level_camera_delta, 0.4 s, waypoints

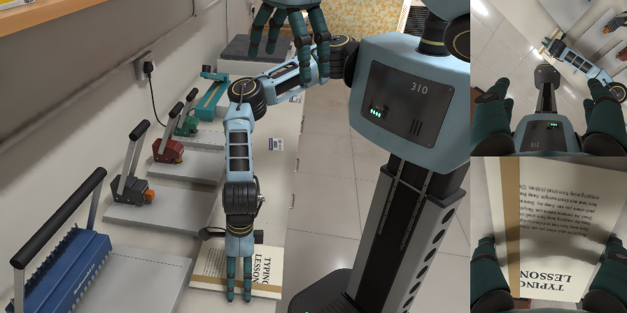R 9 689 543, 0 100 -1, 2 1 100, 112, tips 19 -84 122, 19 87 119, -19 89 118, -19 -86 120. L 81 177 543, 0 100 0, -54 0 84, 112, tips 19 66 131, 19 -66 131, -19 -66 131, -19 66 131. Camera 690, 0 56 83, 100 0 0

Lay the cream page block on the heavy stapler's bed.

R514503497501456500500t499502502i500495504m500495504r500502501 L500500500500500500500
